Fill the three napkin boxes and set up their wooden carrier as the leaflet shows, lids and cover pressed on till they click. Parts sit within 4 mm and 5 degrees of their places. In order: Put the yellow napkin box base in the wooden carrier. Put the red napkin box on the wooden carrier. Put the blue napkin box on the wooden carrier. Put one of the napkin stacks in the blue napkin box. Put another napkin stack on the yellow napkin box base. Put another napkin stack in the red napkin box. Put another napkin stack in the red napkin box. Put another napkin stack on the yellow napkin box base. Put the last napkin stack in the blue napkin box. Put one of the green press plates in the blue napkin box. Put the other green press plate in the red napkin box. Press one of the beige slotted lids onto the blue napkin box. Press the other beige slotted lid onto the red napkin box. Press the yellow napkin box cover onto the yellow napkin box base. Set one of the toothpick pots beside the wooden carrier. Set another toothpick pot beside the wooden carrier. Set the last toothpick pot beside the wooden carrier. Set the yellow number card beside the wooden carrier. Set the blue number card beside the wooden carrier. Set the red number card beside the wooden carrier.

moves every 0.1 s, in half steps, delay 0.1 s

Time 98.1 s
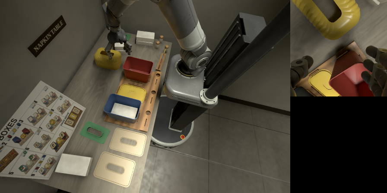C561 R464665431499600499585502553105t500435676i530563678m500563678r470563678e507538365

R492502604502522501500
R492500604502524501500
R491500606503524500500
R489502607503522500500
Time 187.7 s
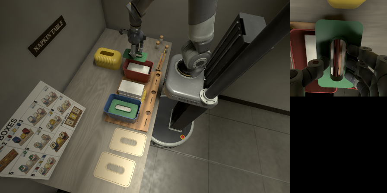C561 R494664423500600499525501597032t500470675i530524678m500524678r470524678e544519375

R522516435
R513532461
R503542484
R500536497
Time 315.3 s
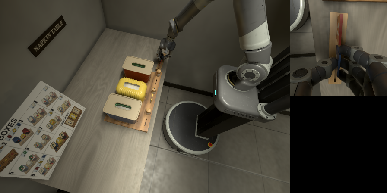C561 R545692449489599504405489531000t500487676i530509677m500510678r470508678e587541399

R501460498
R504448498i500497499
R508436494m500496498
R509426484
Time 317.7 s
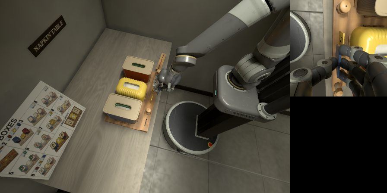C561 R530666352480598506406479525000t500487676i530509678m500510678r470508678e608520349

R475502410t500507497e485510456
R475502410
R474500408
R474504411
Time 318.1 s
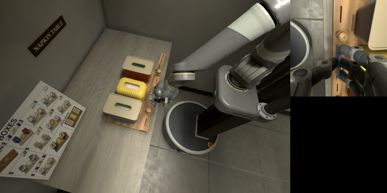C561 R525666334480598506406479525000t500487675i530509678m500510678r470508678e605522341

R467516416t500506498
R459530425
R461546445
R466554466t500508497
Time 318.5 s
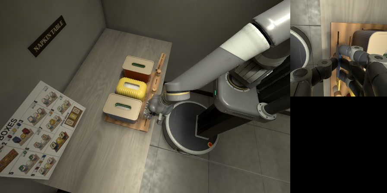C561 R516673315480598506405480525000t500487676i530509678m500510678r470508678e595530328

R476552485t500508496i500496498m500495498r500496498
R487546497t500509496
R495536503
R496526505m500494498
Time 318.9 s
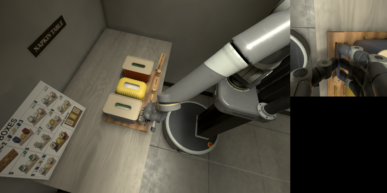C561 R512683313480598506405479525000t500488675i530509677m500510678r470508678e587536324

Rt500507497m500495498r500497499
R500502500t500505498i500497499m500496499
R502500501
hold
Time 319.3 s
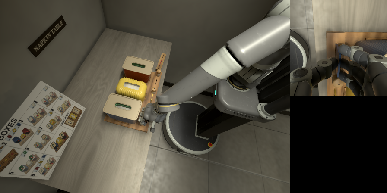C561 R512685313480598505406479525000t500487676i530509677m500510678r470508678e586537323

hold
hold
R500500500502498501500
R501500498502492501500
R501500498501492498500
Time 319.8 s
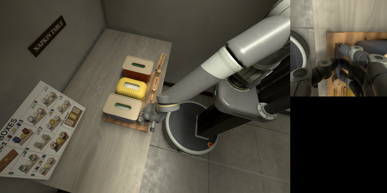C561 R512685313479598506405478524000t500487676i530509677m500510678r470508678e586537323

R502502501
R500504500
R500506500502500501500
R500506500502500504500
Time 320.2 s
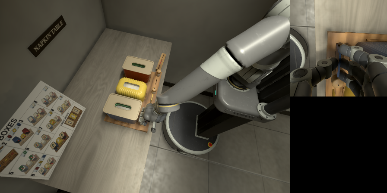C561 R512686312480598506405479521000t500487676i530509677m500510678r470508678e586538323

R502506501500500506500
R500506500500500506500
R500506500502500507500
R498506499503500508500
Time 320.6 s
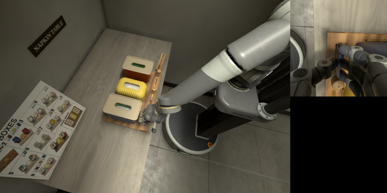C561 R512687313476597506405475521000t500487676i530509678m500510678r470508678e587538320

R500508500502500510500
R499510502502500510500
R499508502503500508500
R500508500502500507500
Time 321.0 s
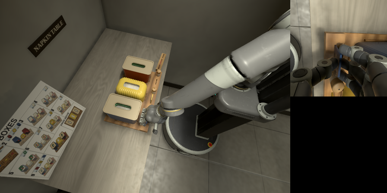C561 R512689313470595508407469520000t500487675i530509678m500510679r470508678e589540314

R499508502502500507500
R497508503
R500508500500500503500
R500506500
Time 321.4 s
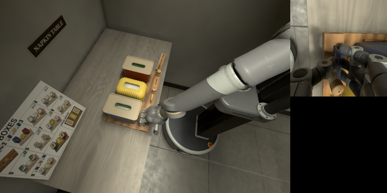C561 R511691313466594509409465520000t500487675i530509678m500510679r470508678e590541311

R500500500t500506498m500494498
Rt500507497i500496498m500494497
hold
hold
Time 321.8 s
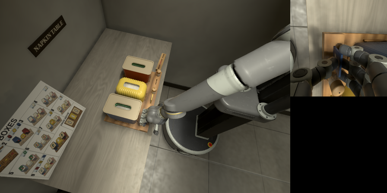C561 R511691313466593509409464520000t500488675i530509677m500510678r470508678e590541310

hold
hold
R499500502t500505498m500495498r500497499
R496500502
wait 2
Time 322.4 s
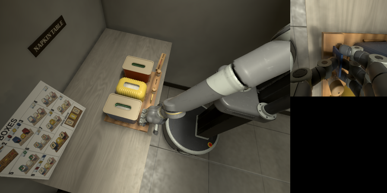C561 R511691313466593509409464520000t500487675i530509677m500510678r470508678e589542311

hold
Rt500503499i500498499m500497499r500499499
Rt500501500i500499500m500499500r500499500
Rt500498500i500501500m500502500r500501500
Rt500497500i500503500m500503500r500503500
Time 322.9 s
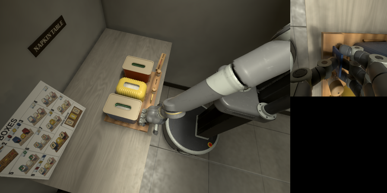C561 R511691313466593509409464520001t500487675i530510678m500511679r470509679e589542311

Rt500496500i500504500m500504500r500504500
Rt500494500i500506500m500506500r500509500
Ri500505500r500507499
Rt500497500m500502499
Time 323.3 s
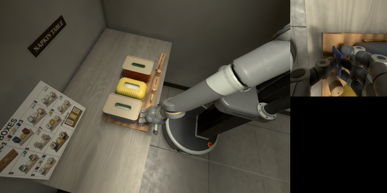C561 R511691313466593509409464520011t500482675i530515678m500516679r470515679e589542311

Rr500501500
hold
Ri500501500
hold
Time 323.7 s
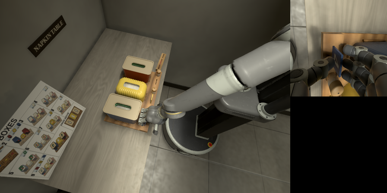C561 R511691313465593509409464520014t500480675i530517678m500517678r470518678e589542311

hold
R501482498
R503464500t500497500i500503500m500503500r500503500
R510446506500500497500
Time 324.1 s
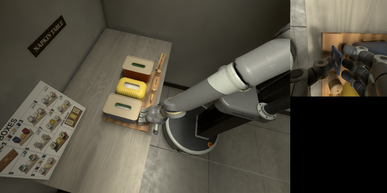C561 R511687313465593509409464520015t500480675i530518678m500518678r470518678e592539312

R518436516498502493500
R529436533496504489500
R540442551495504485500t500499500i500501500m500502500r500502500
R540456569495504485500t500499500i500501500
